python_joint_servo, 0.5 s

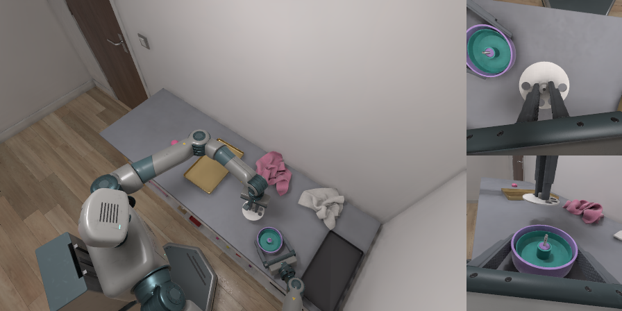R joints 35 62 -60 98 -36 40 -94, 565 -221 27, 25 92 -31, 96 -26 0, 123. L joints 86 6 -89 88 -94 90 -68, 581 -74 98, -1 1 -100, -50 87 1, 20. Torso joints 678. Base. Camera 234 -412 1283, 32 46 -83, 81 -58 -1
right.servo_j([0.612, 1.084, -1.042, 1.710, -0.620, 0.695, -1.641])
right.gripper.move(0.123)
left.servo_j([1.496, 0.112, -1.561, 1.543, -1.643, 1.575, -1.190])
left.gripper.move(0.020)
torso.move(0.678)
base.move(0.000, 0.000, 0.000)

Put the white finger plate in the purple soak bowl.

right.servo_j([0.612, 1.085, -1.041, 1.713, -0.619, 0.694, -1.640])
right.gripper.move(0.112)
left.servo_j([1.500, -0.182, -1.562, 1.250, -1.646, 1.567, -1.189])
left.gripper.move(0.010)
